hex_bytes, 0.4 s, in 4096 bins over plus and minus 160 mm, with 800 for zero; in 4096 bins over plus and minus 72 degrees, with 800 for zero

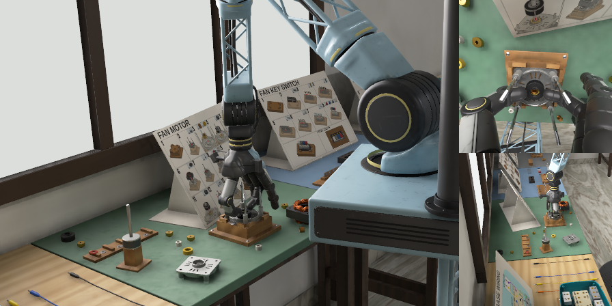R 2 664 1684, 0 100 0, 66 0 75, 29, tips 0 -28 159, 30 94 177, 0 24 161, -30 95 176. Base. Camera 1524, -2 29 96, 100 6 0

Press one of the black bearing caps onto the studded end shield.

7FD7F9808800800800CA380074285680080080080090E881800800800800800800
